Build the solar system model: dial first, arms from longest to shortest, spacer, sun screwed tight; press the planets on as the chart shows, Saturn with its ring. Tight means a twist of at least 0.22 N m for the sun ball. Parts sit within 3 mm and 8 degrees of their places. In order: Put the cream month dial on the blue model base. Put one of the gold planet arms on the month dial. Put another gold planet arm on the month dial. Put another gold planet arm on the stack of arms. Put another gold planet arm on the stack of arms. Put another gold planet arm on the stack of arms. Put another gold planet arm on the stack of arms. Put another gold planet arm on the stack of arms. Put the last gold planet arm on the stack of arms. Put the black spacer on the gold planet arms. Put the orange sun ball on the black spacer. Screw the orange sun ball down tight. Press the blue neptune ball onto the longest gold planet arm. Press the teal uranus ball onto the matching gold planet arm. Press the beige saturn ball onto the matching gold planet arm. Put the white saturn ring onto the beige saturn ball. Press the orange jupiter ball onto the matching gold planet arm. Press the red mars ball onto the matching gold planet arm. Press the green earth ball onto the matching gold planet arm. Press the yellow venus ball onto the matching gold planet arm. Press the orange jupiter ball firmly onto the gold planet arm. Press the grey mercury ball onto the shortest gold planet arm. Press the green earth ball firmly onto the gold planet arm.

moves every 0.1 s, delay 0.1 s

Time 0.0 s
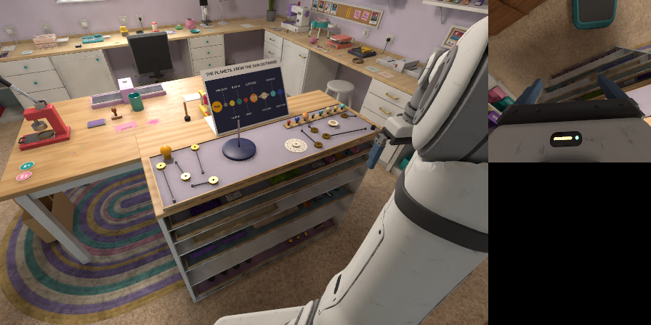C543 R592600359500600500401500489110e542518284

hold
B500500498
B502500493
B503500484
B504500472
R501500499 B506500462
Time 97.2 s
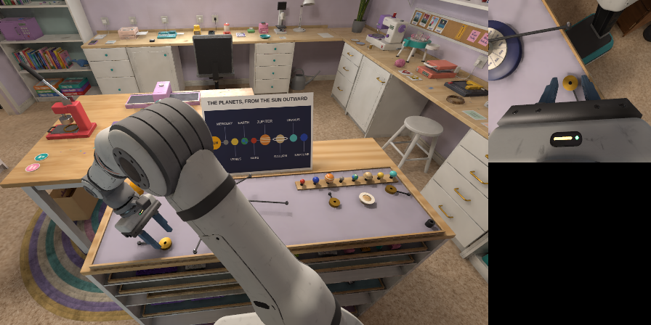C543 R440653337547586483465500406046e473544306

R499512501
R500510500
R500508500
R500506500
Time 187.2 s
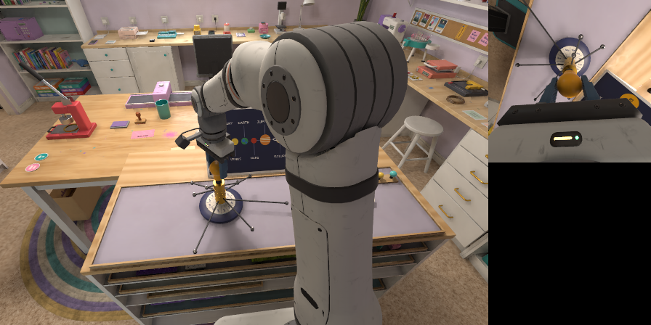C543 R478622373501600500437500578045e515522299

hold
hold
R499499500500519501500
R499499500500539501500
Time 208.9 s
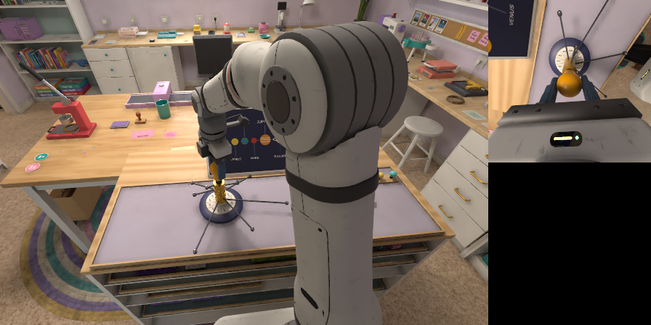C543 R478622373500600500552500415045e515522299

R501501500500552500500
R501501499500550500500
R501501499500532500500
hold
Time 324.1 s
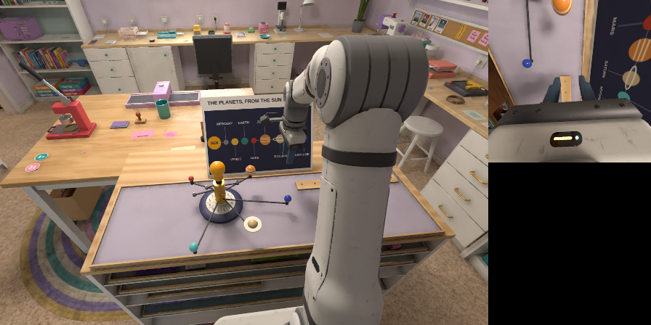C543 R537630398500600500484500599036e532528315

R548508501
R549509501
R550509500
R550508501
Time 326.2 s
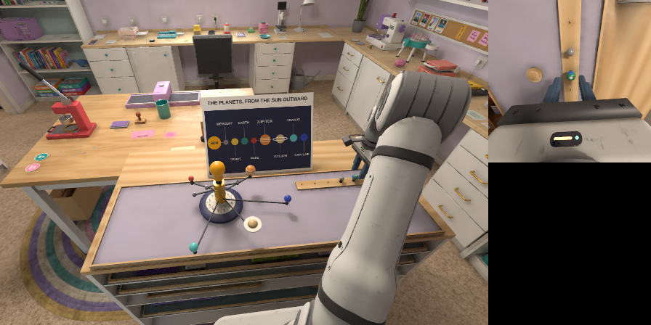C543 R601650399500600500484500599036e563543329

R500509501
R500510501
R500510501
R501509501
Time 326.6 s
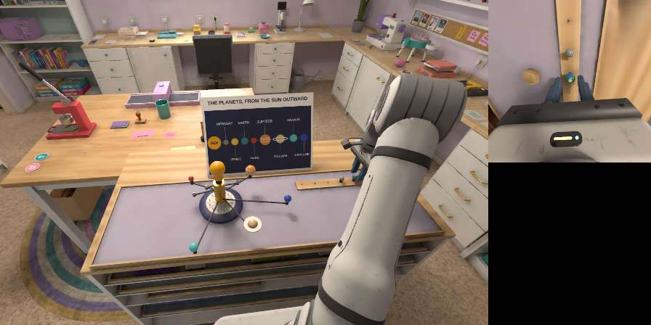C543 R601654400500600500484500599032e564545330

R500507500
R500504499
R500503499
hold
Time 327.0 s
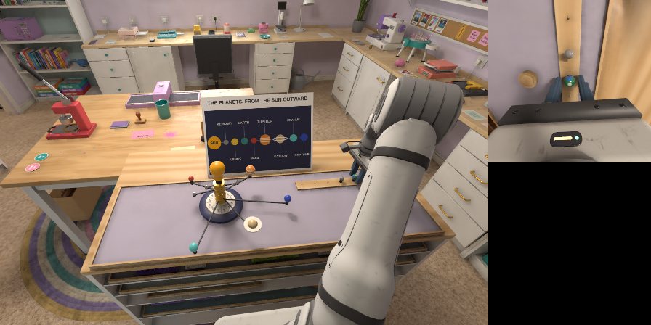C543 R602657400500600500484500599032e565546331

hold
hold
R499499500500500500494
hold
R500499500500500500494
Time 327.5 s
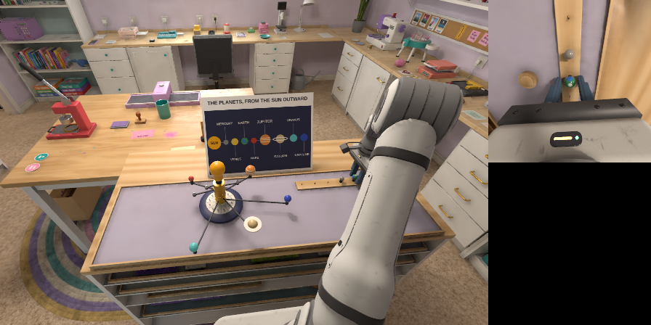C543 R601657400500600500484500599031e565547332

R500500500500500500494
R500500500
R500500500500500500494
hold
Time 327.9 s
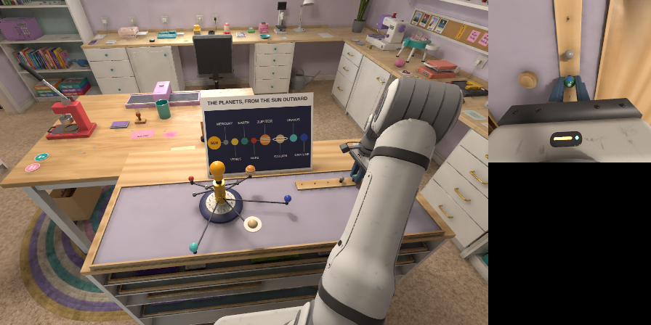C543 R601657400500600500484500599021e565547332

R500500500500500500494
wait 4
R500498500
R501496500
R501492499
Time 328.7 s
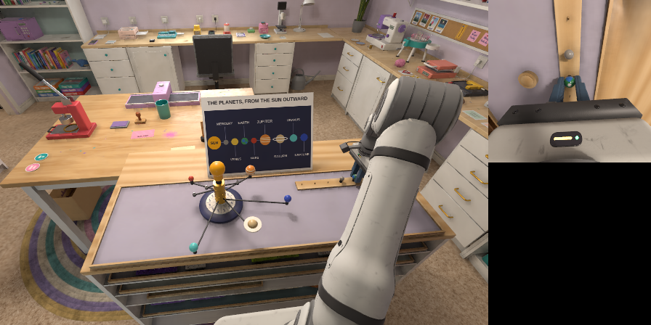C543 R601657400500600500484500599021e565547331

R501489499
R500482499
R499475500
R493472500
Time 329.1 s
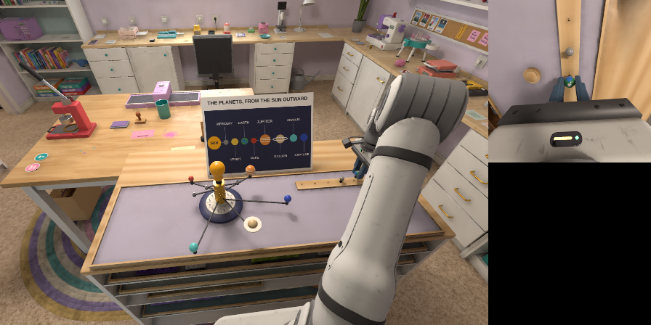C543 R602650400500600500484500599021e564544329

R484473500
R471478498
R460485496
R453488497
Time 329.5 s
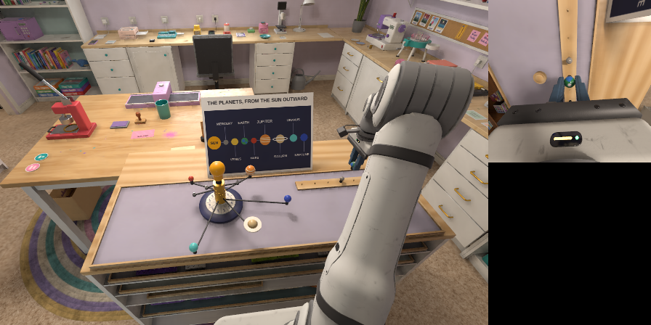C543 R592640399501600500484500599021e558539325

R452489498
R452490498
R452490498
R453489498
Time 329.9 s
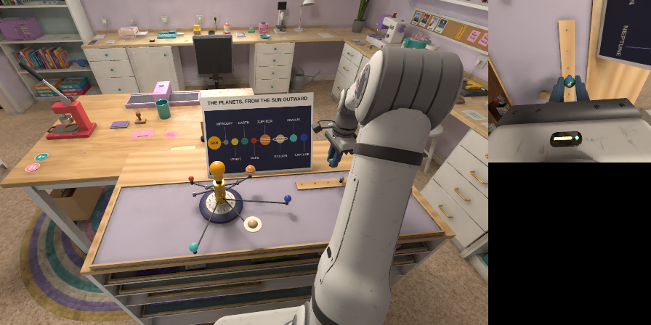C543 R571635398501600500484500599021e548533321

R454488499
R454488499
R454489499
R453490498
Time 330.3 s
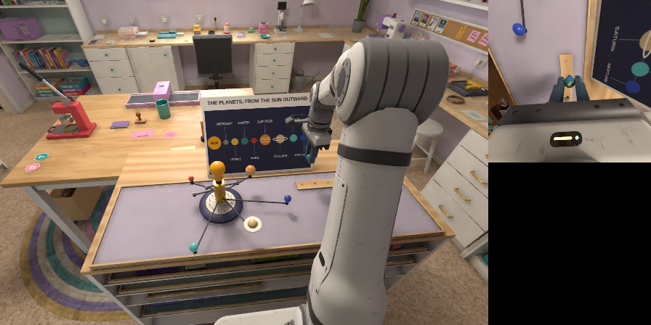C543 R551630398501600500484500599021e539529317

R452489498
R452490498
R453492497
R453495496
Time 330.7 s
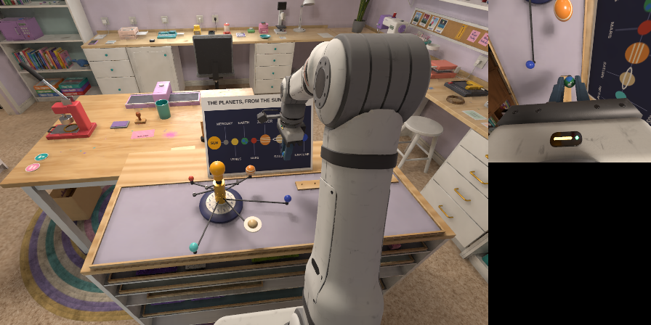C543 R530626397501600500484500599021e531527314

R453496496
R452497496
R452498496
R453499496
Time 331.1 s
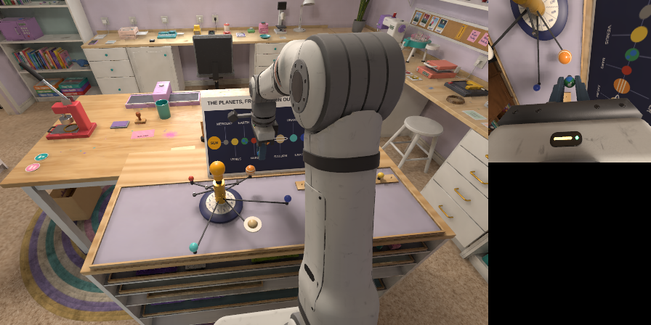C543 R509625395501600500484500599021e524526312

R454498496
R453498497
R452499497
R451500497
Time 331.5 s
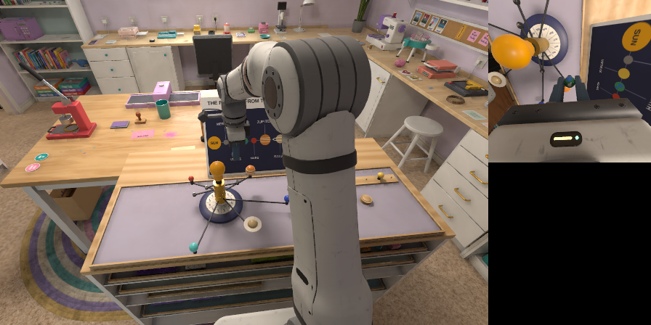C543 R488624394501600500484500599021e516528313

R451499495
R452500492
R456500487
R468501475
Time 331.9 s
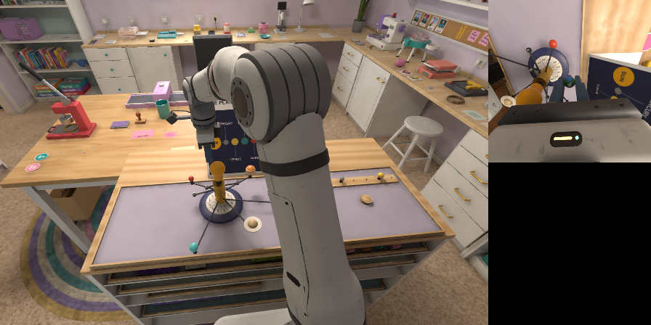C543 R467624391501600500484500599021e507530314

R481501464
R493501457
R499503456
R500507465
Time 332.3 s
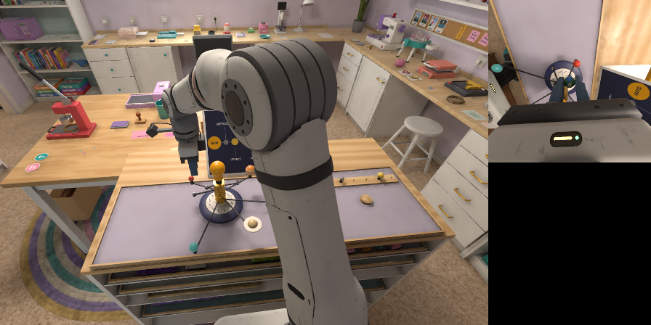C543 R460625375500600501484499599021e505527306

R500510477
R500511490
R500510497
R500507500
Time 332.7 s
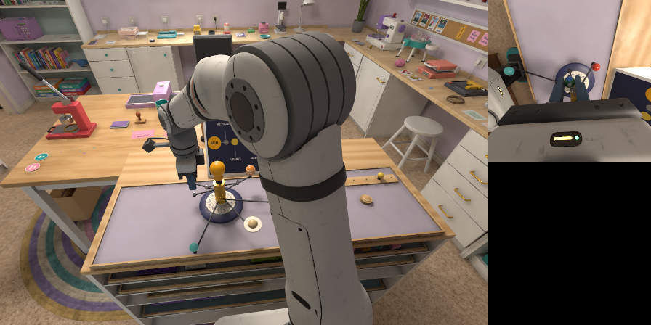C543 R460629367500600500484500599021e507524301

R500505501
hold
hold
hold
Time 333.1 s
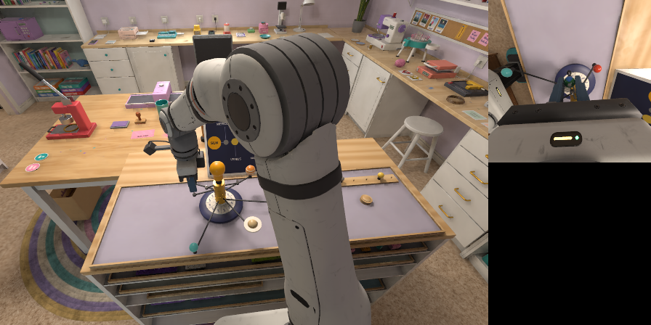C543 R460631367500600500484500599021e506525302

R500501499
R500503499
R500504499
R500504499
R500503500
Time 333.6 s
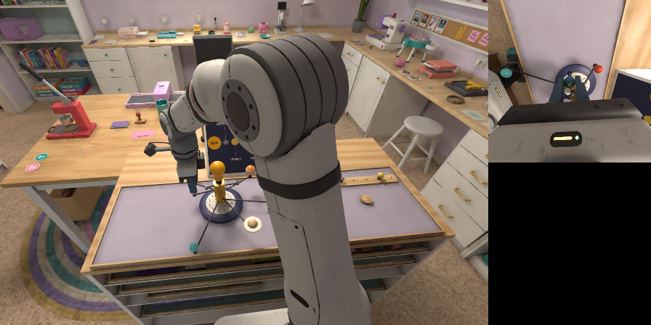C543 R460632367500600500484500599021e506525302

R500503500
R500502500
hold
R500500500
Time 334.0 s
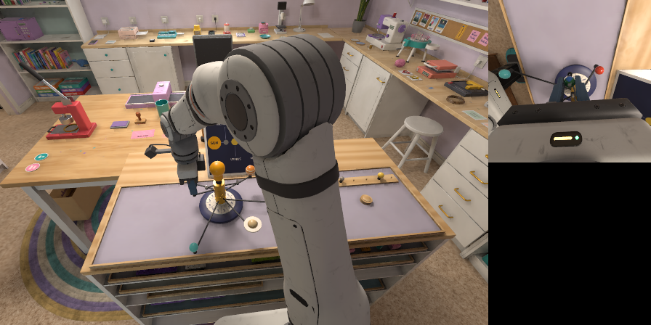C543 R460633367500600500484500599021e505525302

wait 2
R500501500
R500503499
R500504500
R500505500
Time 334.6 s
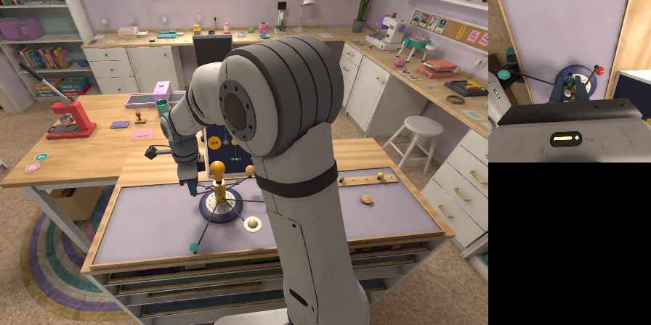C543 R459634367500600500484500599021e505525303

R500505500
R500504499
R500502499
R500501499
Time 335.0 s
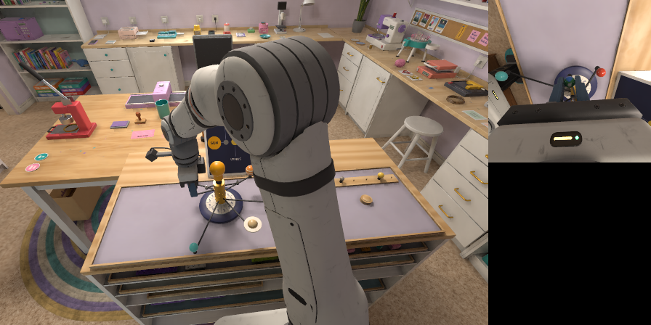C543 R459636367500600500484500599021e505526303

hold
hold
R500501499
R500502500
hold
R500502500
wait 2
R500501500
R500500500
R500499500
R500498500
hold
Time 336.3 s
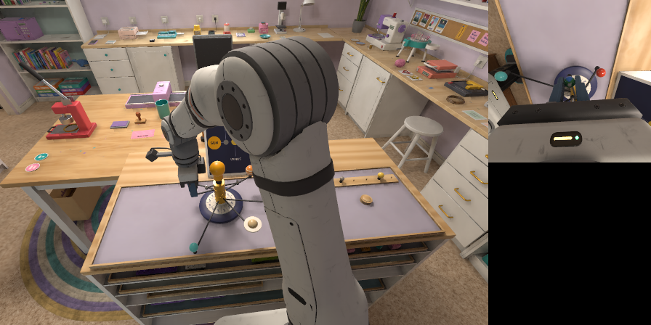C543 R459636367500600500484500599021e505526304

hold
R500500500500500500514
R500500500
hold
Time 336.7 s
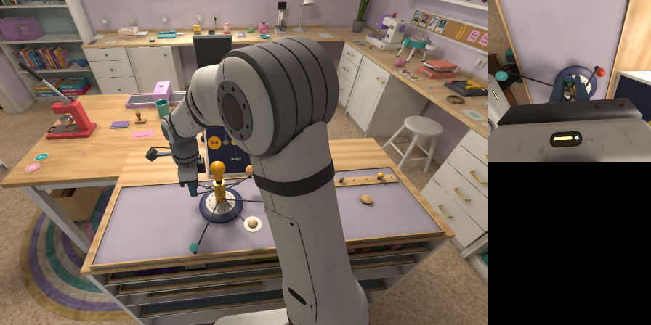C543 R459636367500600500484500599024e505526304

hold
hold
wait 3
R500495500
R501489500
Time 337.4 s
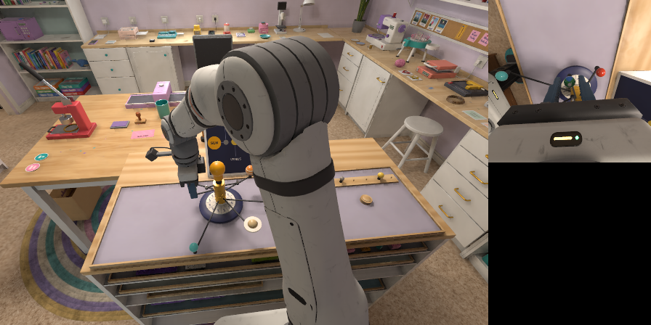C543 R459636367500600500484500599035e505526303

R501482500
R501477501
R500475510
R501478520
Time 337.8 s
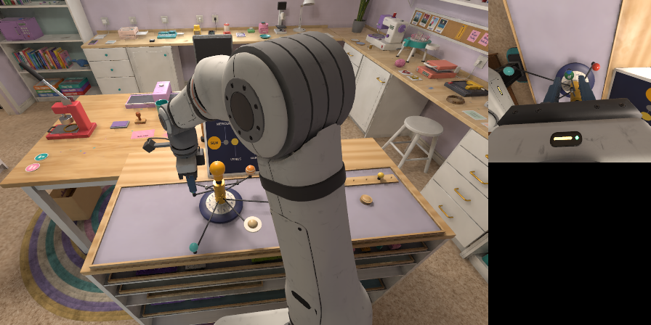C543 R460627368500600500484500599035e507524301

R501488534
R503497543
R513501545500499500500
R525501539
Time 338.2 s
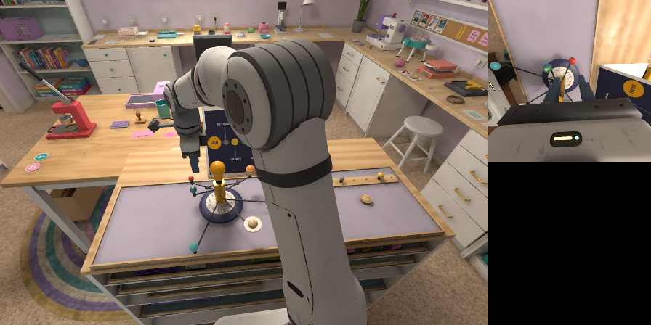C543 R461623383500600500483500599035e506527308

R537501526501498500500
R544503514501497500500
R549504508500497500500
R551502507500498500500
